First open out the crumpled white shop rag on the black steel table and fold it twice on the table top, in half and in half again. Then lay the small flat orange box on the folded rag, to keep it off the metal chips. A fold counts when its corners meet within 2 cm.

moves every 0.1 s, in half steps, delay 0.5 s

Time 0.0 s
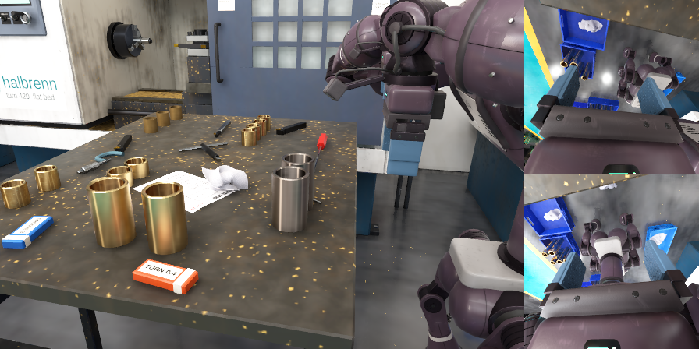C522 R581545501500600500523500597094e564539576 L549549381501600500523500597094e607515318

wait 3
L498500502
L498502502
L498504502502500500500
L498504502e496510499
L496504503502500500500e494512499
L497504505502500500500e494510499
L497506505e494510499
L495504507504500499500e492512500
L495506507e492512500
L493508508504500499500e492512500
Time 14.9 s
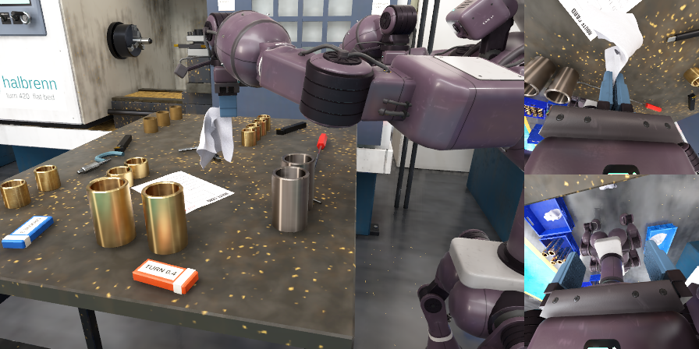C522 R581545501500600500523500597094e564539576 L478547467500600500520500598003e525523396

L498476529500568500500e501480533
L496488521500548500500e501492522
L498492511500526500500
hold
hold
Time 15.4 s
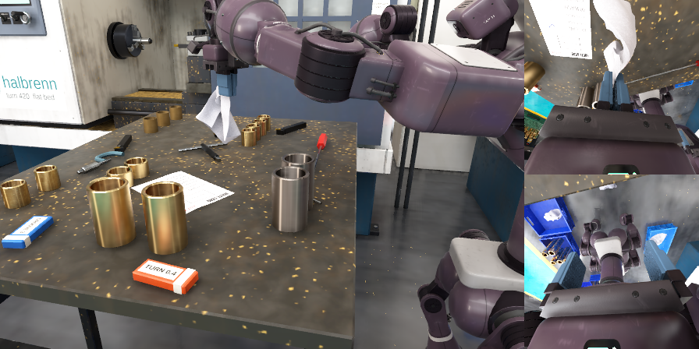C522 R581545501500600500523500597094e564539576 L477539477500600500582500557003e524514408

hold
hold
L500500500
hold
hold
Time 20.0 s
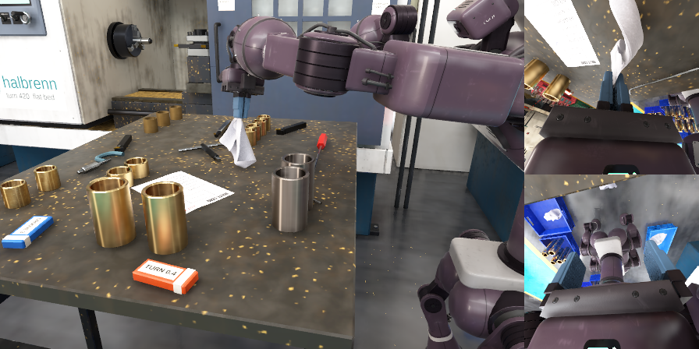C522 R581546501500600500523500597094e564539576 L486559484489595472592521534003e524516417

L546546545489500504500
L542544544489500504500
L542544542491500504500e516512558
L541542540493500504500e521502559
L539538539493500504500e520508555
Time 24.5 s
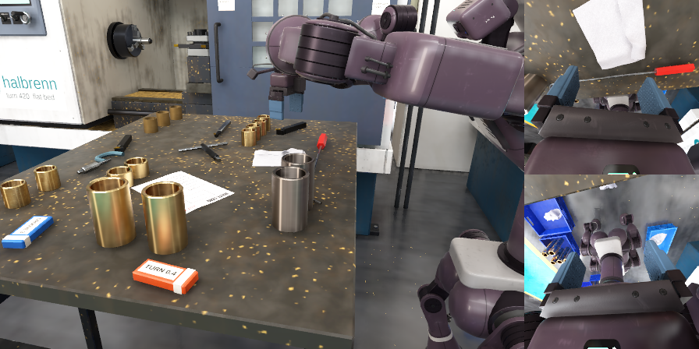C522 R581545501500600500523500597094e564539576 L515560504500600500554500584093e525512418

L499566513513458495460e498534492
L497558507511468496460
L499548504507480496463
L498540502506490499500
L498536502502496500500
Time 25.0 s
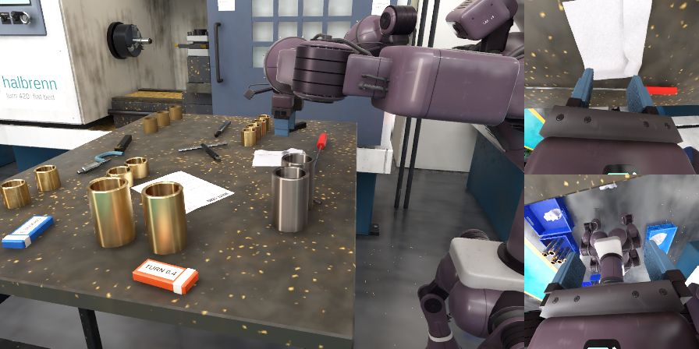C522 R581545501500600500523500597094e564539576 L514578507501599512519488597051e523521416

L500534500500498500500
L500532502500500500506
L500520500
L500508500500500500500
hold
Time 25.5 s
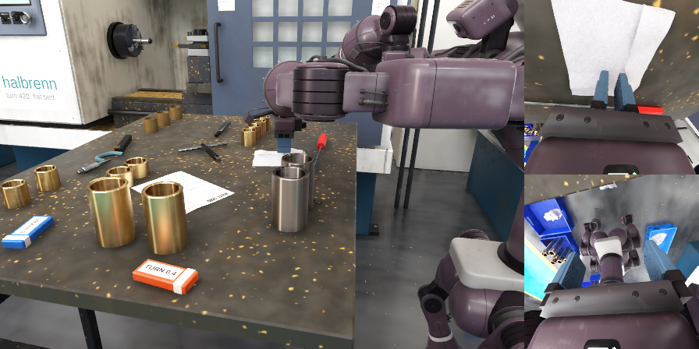C522 R581545501500600500523500597094e564539576 L514589508501599517506483598010e523529415

hold
hold
hold
L500506498
L500506500500500500518
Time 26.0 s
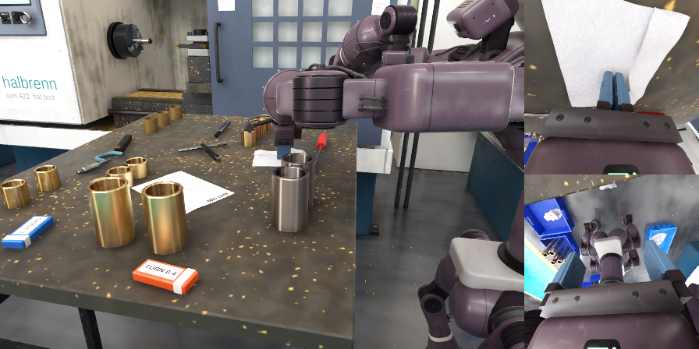C522 R581545501500600500523500597094e564539576 L514592508501598517505483598006e523531415

L501504506
L501506512500500500521
L502504518
L500506518500500500520e500498518
L500504520
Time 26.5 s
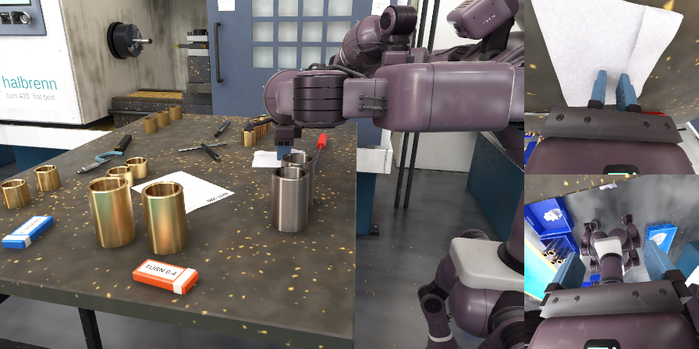C522 R581545501500600500523500597094e564539576 L514592508501598517505483598033e523531415

L500506520500500500518
L503504522
L502504520
L502504520
L500498518
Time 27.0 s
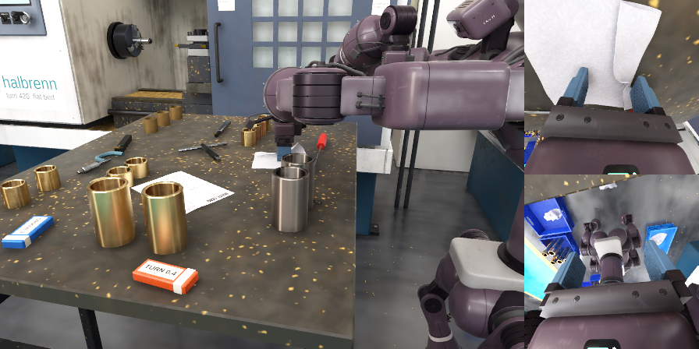C522 R581545501500600500523500597094e564539576 L514591513501599516505484598071e523530420

L501482514
L502462510502500500508
L503448505
L506444499498502500500e502464500
L514440487492506502500e504454497
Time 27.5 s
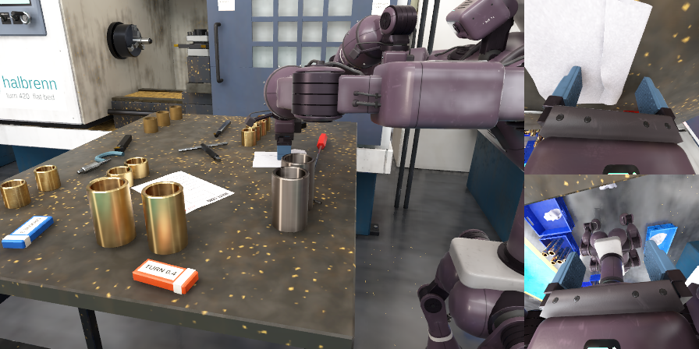C522 R581545501500600500523500597094e564539576 L514591518501599516505484599085e524531425

L521430475486508501500e503448493
L526424468482508502500e505448493
L526430466482508502500e507450492
L523442473486508501500e505458495
L516458480490506500500
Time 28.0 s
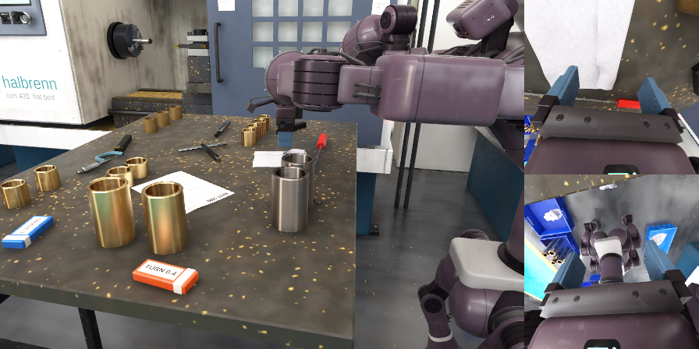C522 R581545501500600500523500597094e564539576 L516578518501599514507486599093e524523425

L506480491
L502494498498500498500
L502498500
hold
hold
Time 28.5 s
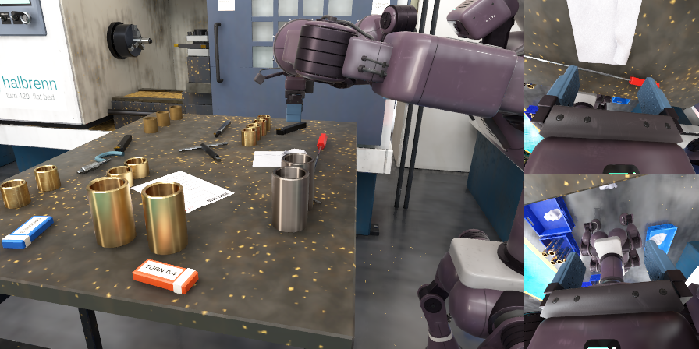C522 R581545501500600500523500597094e564539576 L522561510499600501514499599093e525511423

hold
L500502500
L498504502
hold
hold
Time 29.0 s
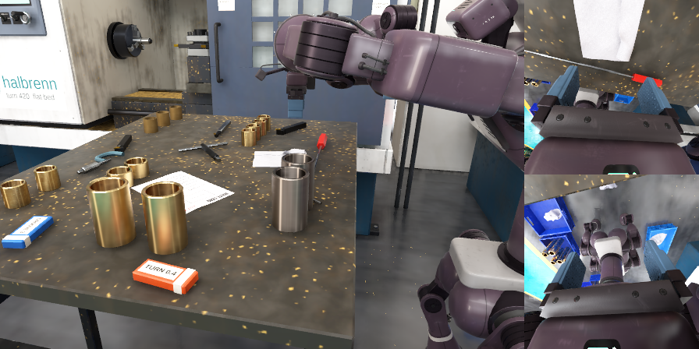C522 R581545501500600500523500597094e564539576 L522560510500600500514500599093e525511423

hold
hold
L491524498502492500460
L483550495502484500460
L476568495504478499460
L475570497504476501500
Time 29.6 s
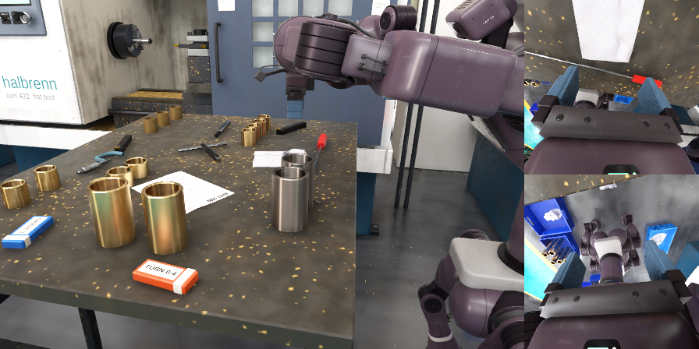C522 R581545501500600500523500597094e564539576 L522561510500600500514500599093e525511423

L474570495506476501460e496534493
L477568497506478501460e496532493
L481558496504484501460e497528496
L489550498502490500460
L494538499502494500460
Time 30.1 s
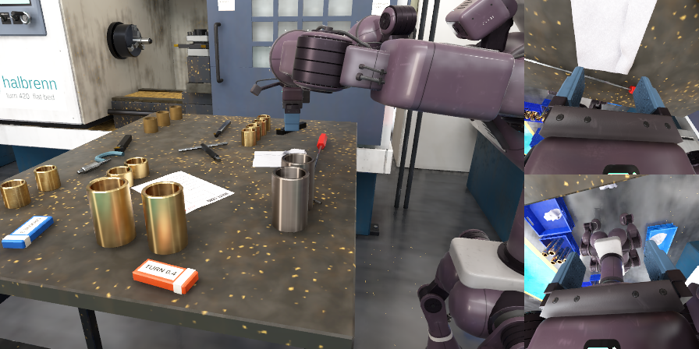C522 R581545501500600500523500597094e564539576 L517575509500600503497497600056e524519422

L500536498500498500466
L498534500
L500532500
L500520500
hold
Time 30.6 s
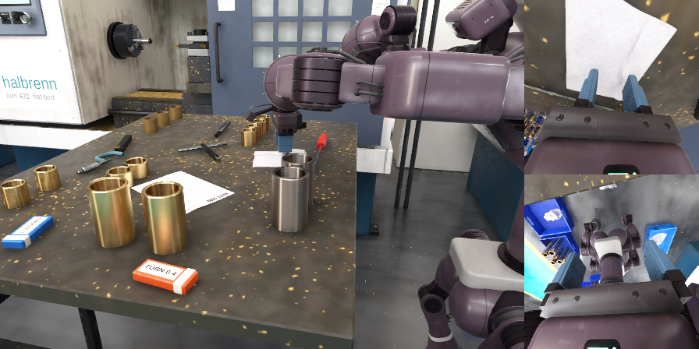C522 R581545501500600500523500597094e564539576 L513587509499600506486494599026e523526421

hold
hold
hold
hold
L500508500500500500513
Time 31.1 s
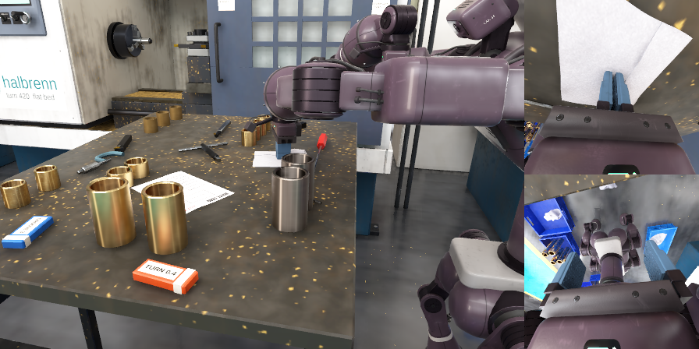C522 R581545501500600500523500597094e564539576 L513593509499600506486494599004e523529422

hold
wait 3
L502508498
L500508502500500500515
L500508508
L499508513500500500518
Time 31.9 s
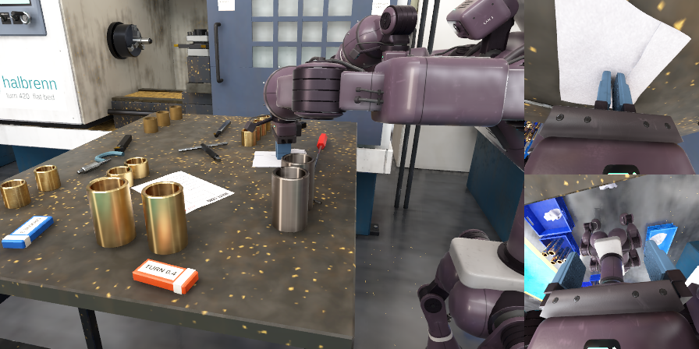C522 R581545501500600500523500597094e564539576 L513593509499600506486494599016e523529422

L497508517
L497508517500500500519
L498508519500500500500
L498508519500500500518
L498508519
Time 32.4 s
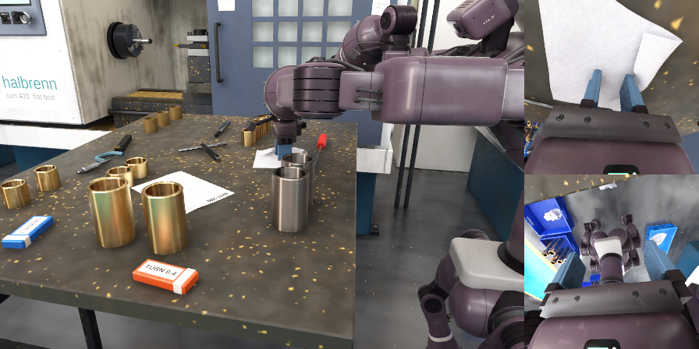C522 R581545501500600500523500597094e564539576 L513592511499600505486495599049e524529424

L498508519500500500516
L496508519e504500520
L498508519
L498506519
L497506515502502500500
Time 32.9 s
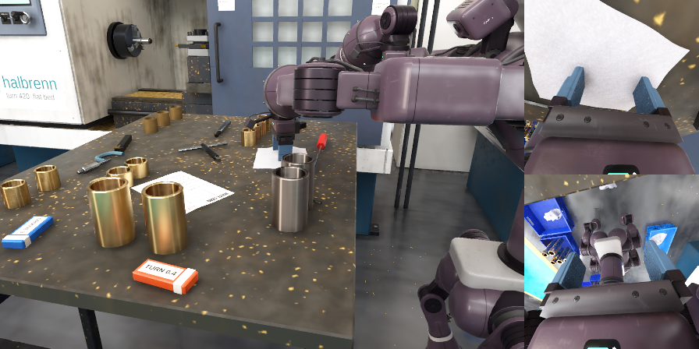C522 R581545501500600500523500597094e564539576 L512592516499600504486496599087e524530429

hold
hold
hold
L500486502500500500500
L502464500498500498500
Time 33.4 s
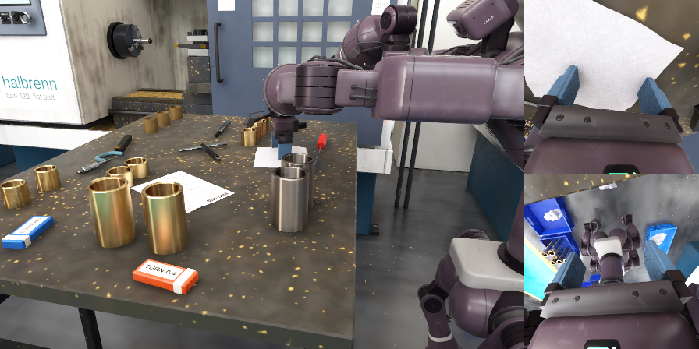C522 R581545501500600500523500597094e564539576 L512592520500600502487498599094e525530434

L505444495498504498500
L511438485498510500500
L519434475498518500500e499454474
L522430471498522500500
L521436473500520500500
L516452480500516498500
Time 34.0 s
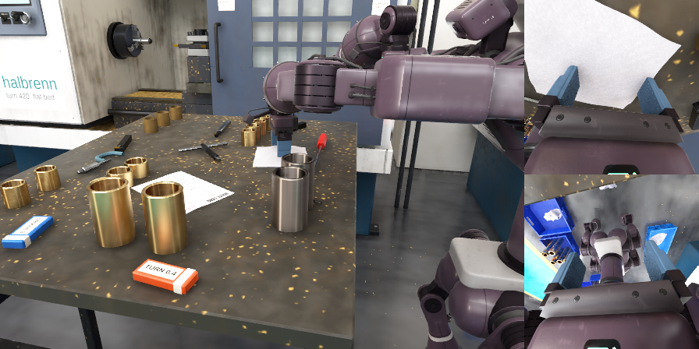C522 R581545501500600500523500597094e564539576 L512586519500600501488499599094e525526434

L508476488
hold
L500500500500500500500
L500500500
L498506500500500500471
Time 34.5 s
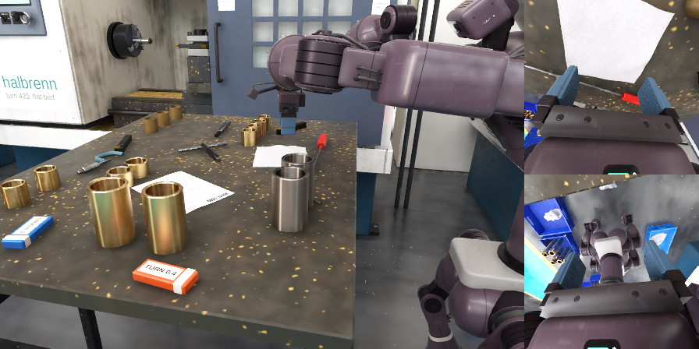C522 R581545501500600500523500597094e564539576 L517570513499600501503500600094e525516427

L490528500
L480556500
L473574499e495536507
L473578499500498500500
L482566500
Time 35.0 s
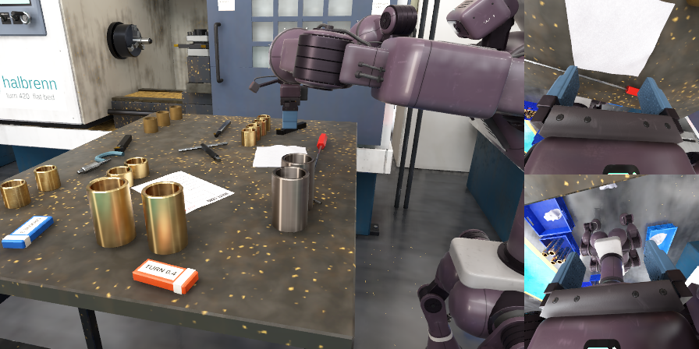C522 R581545501500600500523500597094e564539576 L517568513500600500505500600094e525516426

L490554500
L496546501
L500544500
L500528500
hold
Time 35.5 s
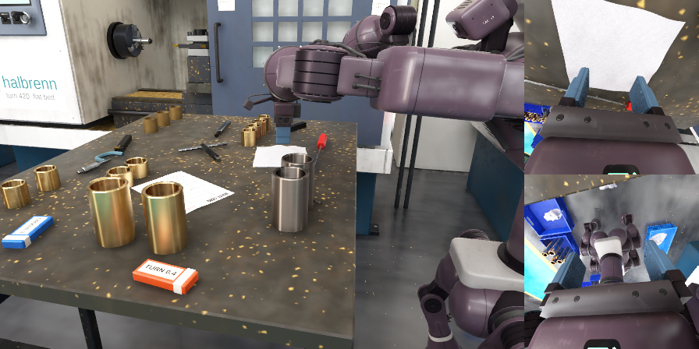C522 R581545501500600500523500597094e564539576 L512585513500600500504500600065e524525428

hold
hold
L500506500500500500490
L500506500500500500490
L500506498500500500490
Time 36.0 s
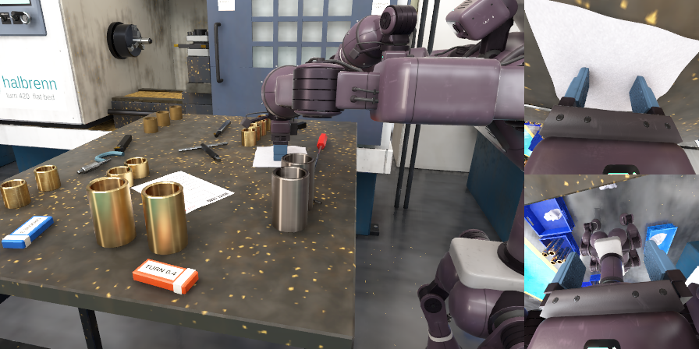C522 R581545501500600500523500597094e564539576 L511593513500600500504500600065e524530429

hold
hold
L500506500502500500490
L500506500500500500490
L500506500500500500490
L500506500
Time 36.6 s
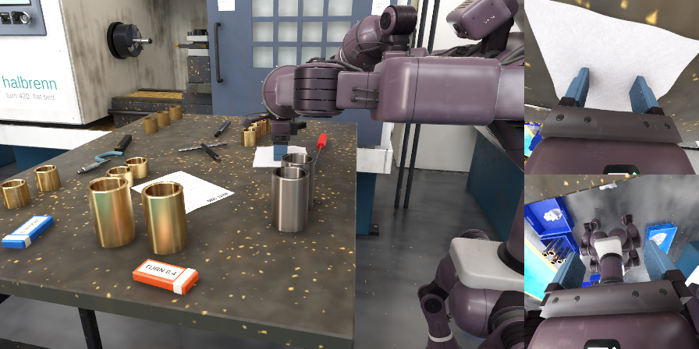C522 R581545501500600500523500597094e564539576 L511593513500600500504500600055e524530429

hold
L500506500500500500490
L500506500500500500490
L500506500500500500490
hold
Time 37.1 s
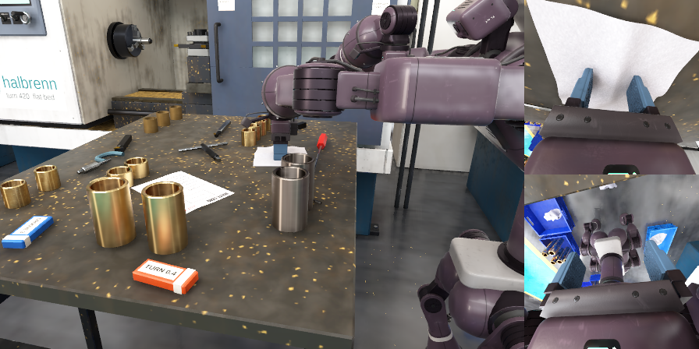C522 R581545501500600500523500597094e564539576 L511593513500600500504500600045e524530429

L500506500500500500490
L500506498502500500490
L500506498502500500490
L500506500500500500490
L500506502500500500490
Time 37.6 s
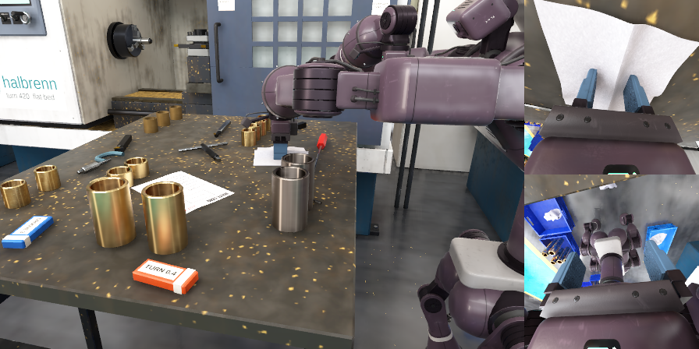C522 R581545501500600500523500597094e564539576 L511593513500600500504500600035e524530429

L500506500500500500490
L500506498500500500492
L500506500500500500492
hold
L500506500500500500495
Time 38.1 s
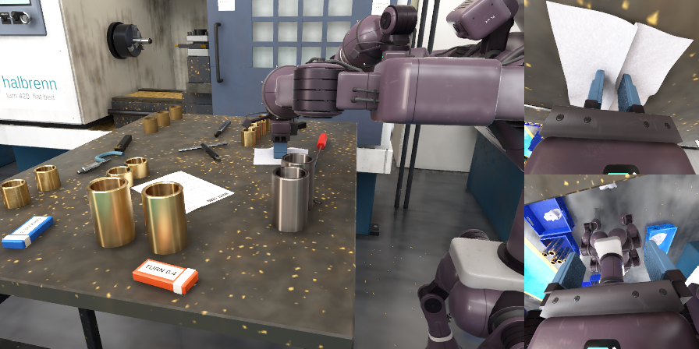C522 R581545501500600500523500597094e564539576 L511593513500600500504500600016e524530429

hold
hold
hold
hold
L500480498e502482498
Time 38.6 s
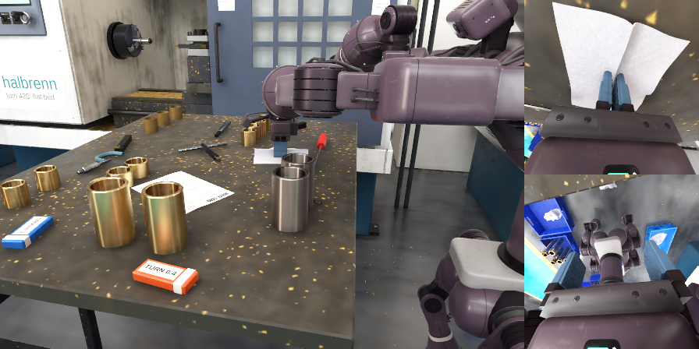C522 R581545501500600500523500597094e564539576 L511593513500600500504500600002e524530429

L500452498e501468496
L500428500e501458494
L502428498e501462494
L492436483500502498500e500466480
L486446462500506498500e498470464
L477464439500510500500e496480442
L469482423500510500500e497490429
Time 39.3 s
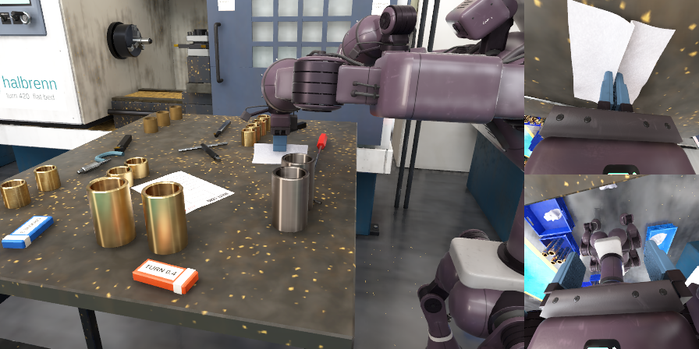C522 R581545501500600500523500597094e564539576 L511584513499600500504500600002e524524428

L465498413500512498500e498498423
L465496413500512500500e502496422
L467496413500512500500e505496425
L466494417500512500500
L471496429498510498500
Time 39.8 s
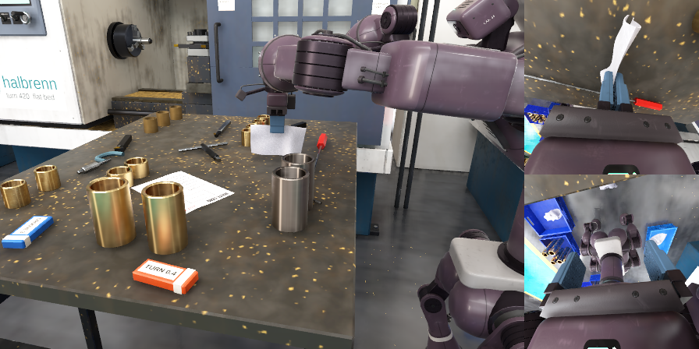C522 R581545501500600500523500597094e564539576 L507572501500600500510500599002e524518416

L478498445498508500500
L488500470
L496500489500502500500
hold
hold
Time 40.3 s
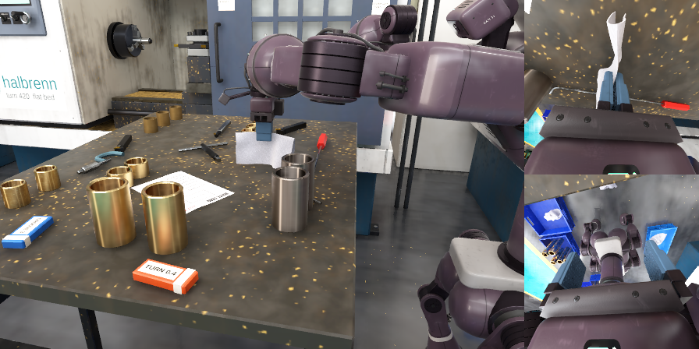C522 R581545501500600500523500597094e564539576 L498571479500600500521500598002e525517397

hold
hold
hold
hold
hold
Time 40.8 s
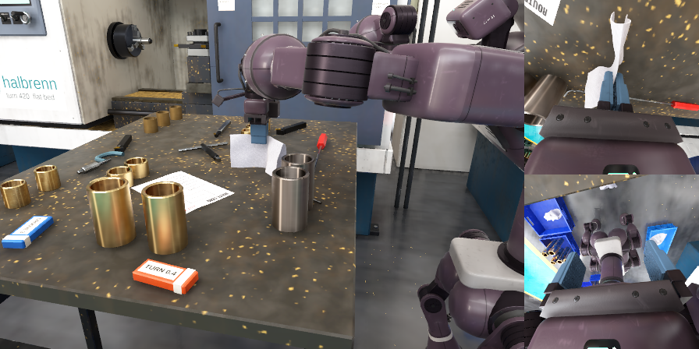C522 R581545501500600500523500597094e564539576 L496571475500600500523500597002e526517394

hold
hold
hold
hold
hold
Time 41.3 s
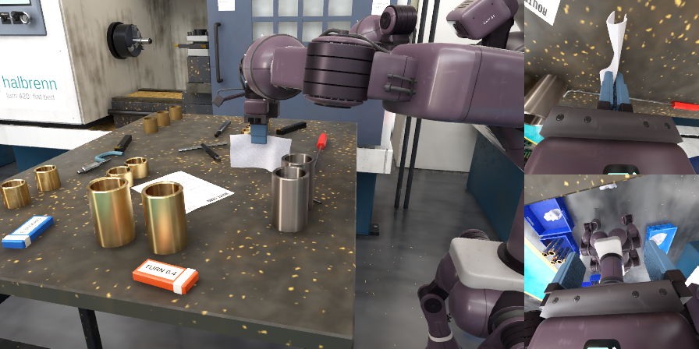C522 R581545501500600500523500597094e564539576 L496571475500600500523500597002e526517394

hold
hold
hold
hold
hold
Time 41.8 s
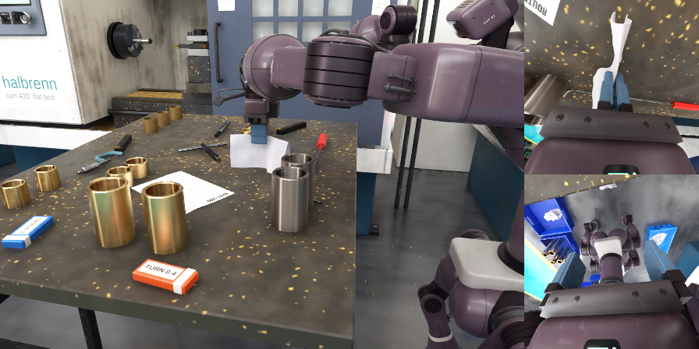C522 R581545501500600500523500597094e564539576 L496571475500600500523500597002e526517394

hold
hold
hold
hold
hold
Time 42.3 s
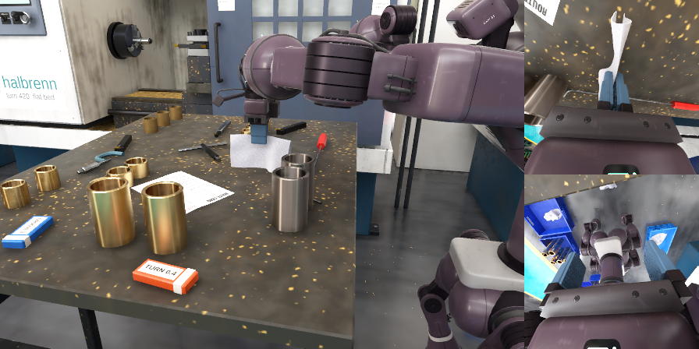C522 R581545501500600500523500597094e564539576 L496571475500600500523500597002e526517394

hold
hold
hold
L503512514478500505500
L508526527457500509500
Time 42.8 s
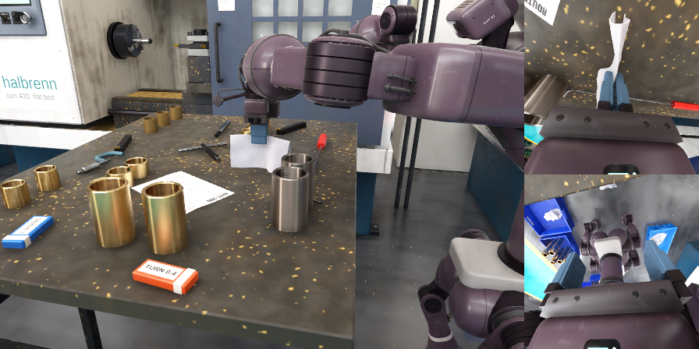C522 R581545501500600500523500597094e564539576 L496571475500600500523500597002e526517394

L511536543448500513500e490492619
R500500500 L510540547448500513500
L513540550451500512500
L513544554455500509500
L513542552459500509500e520522625
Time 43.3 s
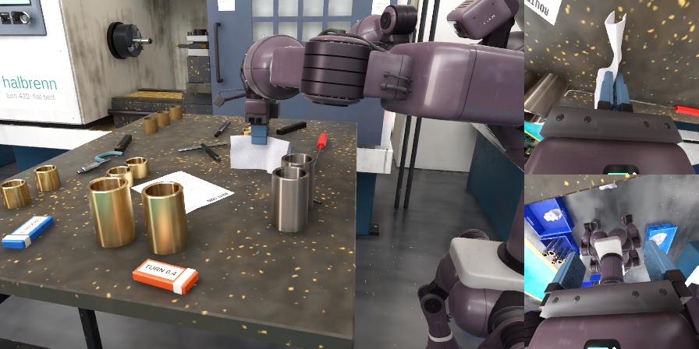C522 R581545501500600500523500597094e564539576 L497573478497599485522515596002e525517403

L513540552463500508500e530512622
L512532549469500509500e536508613
L511528541475502507500e538512594
L505514523487502505500e524508554
L504506507494500501500
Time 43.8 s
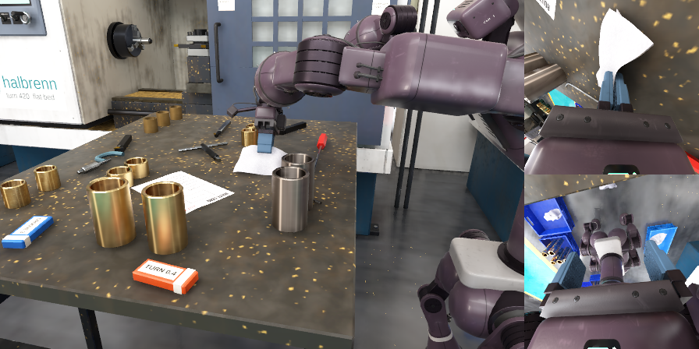C522 R581545501500600500523500597094e564539576 L500585491488583445519556581002e526521436

hold
hold
hold
R500500500 L500498500
L500498500
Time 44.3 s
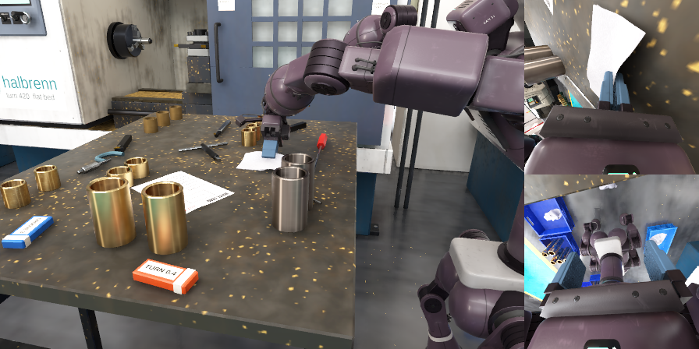C522 R581545501500600500523500597094e564539576 L502590499484571431516571569002e533523455

L500498500
hold
hold
hold
L500500500
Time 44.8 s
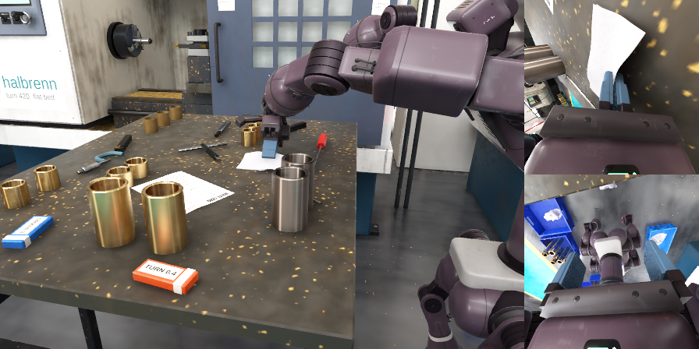C522 R581545501500600500523500597094e564539576 L502590499484570431516571569002e533523455

L500498502500500500524
L501496504e504490507
L504494507e508484511
L504494507e509486512
L502492508e508490511
L502494508
L502494510502500500500
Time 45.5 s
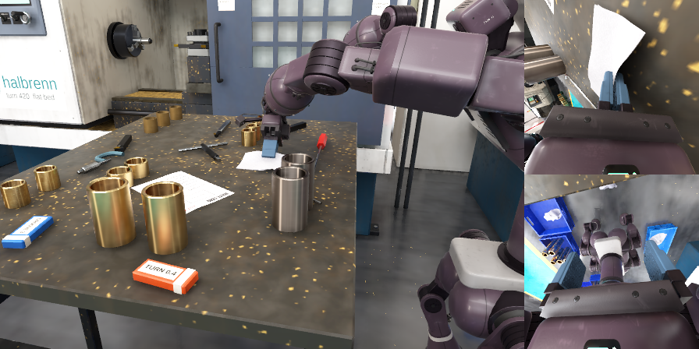C522 R581545501500600500523500597094e564539576 L502589499484571431516571569010e534522456

L502492510
L503484514508500498500
L505476523514502497500
L505468523520508490540
L503466516524520479540
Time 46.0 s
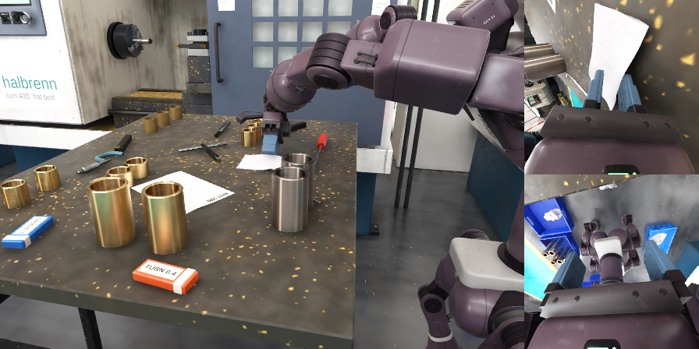C522 R581546501500600500523500597094e564539576 L503588502484571431516571569026e535520458

L497466496526538468540
L493470477526558458540e471466418
L490472463525572456540e470470404
L489474457526580458540e474478395
L489476455527584462529e477490392
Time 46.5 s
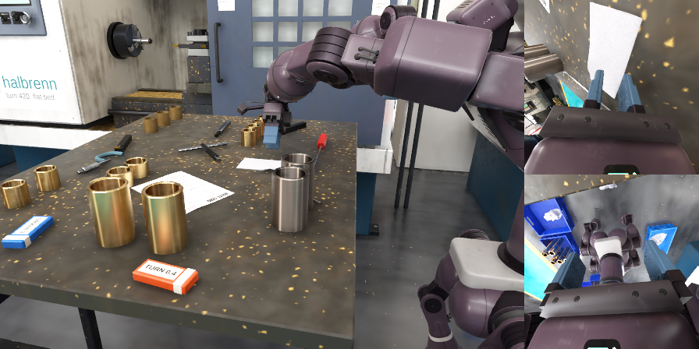C522 R581545501500600500523500597094e564539576 L504581506486581443526559576026e534515454

L489476455528588466500e482498393
L489476457529586471500e489504398
L489478459528582480500e494506403
L493478465526572486500e498508421
L494488473520556490500e500510441
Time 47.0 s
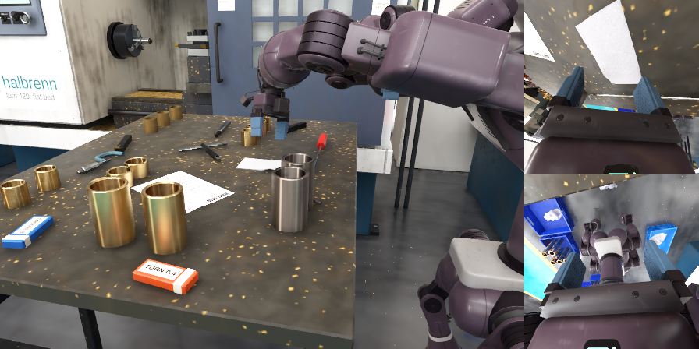C522 R581545501500600500523500597094e564539576 L502574498492595471585522548093e527508430

L495492485513534495500
L499496494506514499500
hold
hold
hold
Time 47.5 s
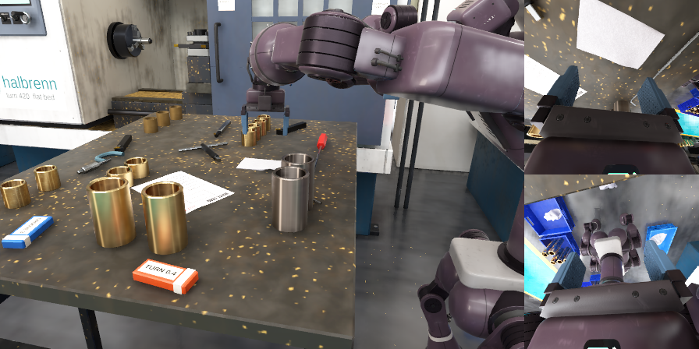C522 R581545501500600500523500597094e564539576 L499568488500600499598500480094e525510407

hold
L500498500
L500500500
hold
hold
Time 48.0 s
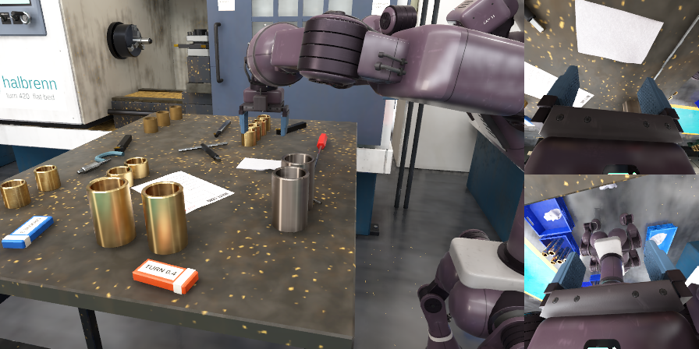C522 R581545501500600500523500597094e564539576 L499568487500600500597500477094e525510405

L502500502
hold
L500504502500500500476
L502526512
L507554523
L511574530
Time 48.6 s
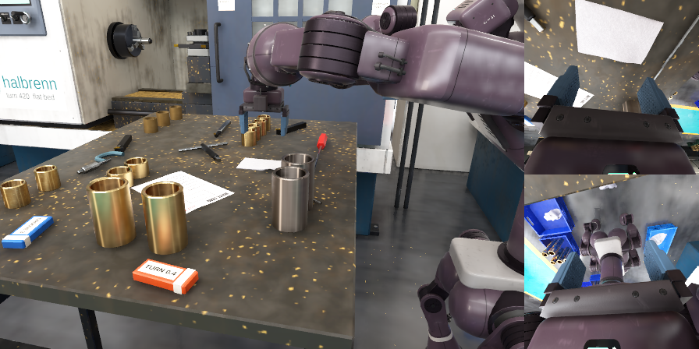C522 R581545501500600500523500597094e564539576 L500568487500600500597500478094e525510405

L511578530500502500500
L508566521e495530526
L504552511e497520517
L501544504
L500542500
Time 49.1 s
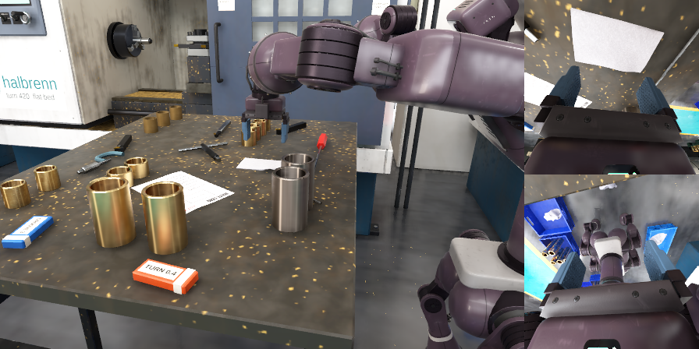C522 R581546501500600500523500597094e564539576 L501578491500600500597500477075e524516409

L500526498
L500510500
hold
hold
hold
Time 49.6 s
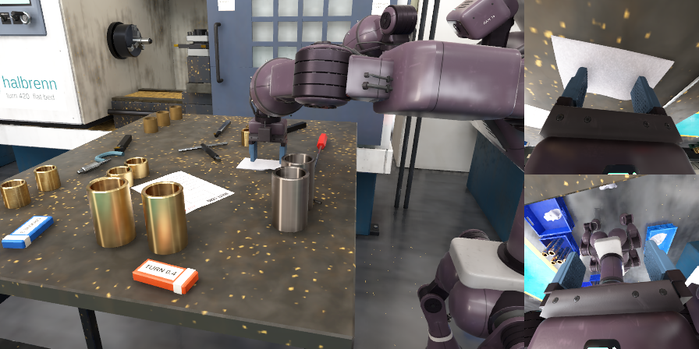C522 R581545501500600500523500597094e564539576 L502592494500600500597500477070e523523413

L500504500500500500490
L500504500500500500490
L500504500500500500490
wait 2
L500504500500500500490
L500504500500500500490
L500504500500500500490
